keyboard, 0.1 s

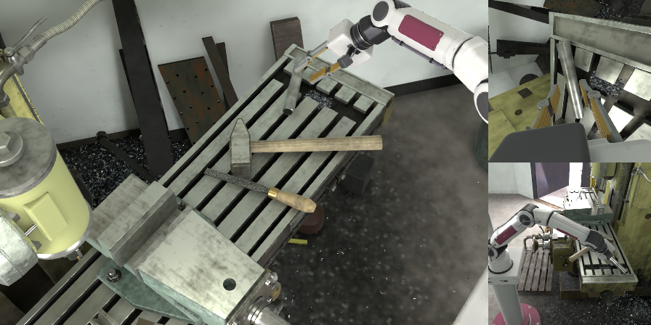R 102 1103 1036, -63 76 15, 74 65 -18, 42. Camera 2173, -5 82 57, 100 6 0

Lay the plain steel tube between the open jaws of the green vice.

-
